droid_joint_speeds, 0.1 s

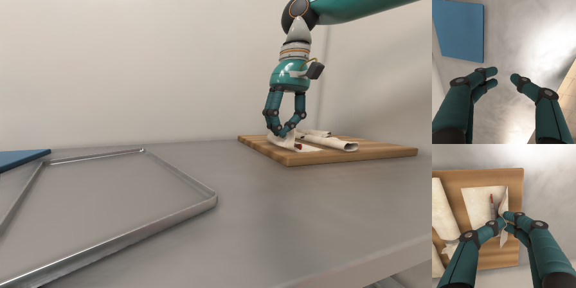R joints 121 86 -90 104 107 -80 -44, 508 -295 908, 1 8 -100, 7 99 8, 0, tips 0 -6 145, 12 6 146, -12 6 146. L joints 121 107 -79 120 104 -87 44, 442 367 982, 17 1 -99, -98 -6 -17, 21, tips 0 20 145, 12 -19 146, -12 -19 146. Torso joints 382. Base. Head -18 12. Camera 184 -29 959, 93 -30 -21, -31 -95 0

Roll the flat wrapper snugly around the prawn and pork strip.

[-0.12, 0.16, 0.05, -0.05, 0.22, 0.15, -0.26, 1.00, 0.000, 0.000, 0.000, 0.000, 0.000, 0.000, 0.000, 0.000, 0.000, 0.00, 0.00, 0.00, 0.00, 0.00, 0.00, 0.00, 0.83, 0.000, 0.000, 0.000, 0.000, 0.000, 0.000, 0.000, 0.000, 0.000, 0.000, 0.000, 0.000, 0.00, 0.00, 0.00]
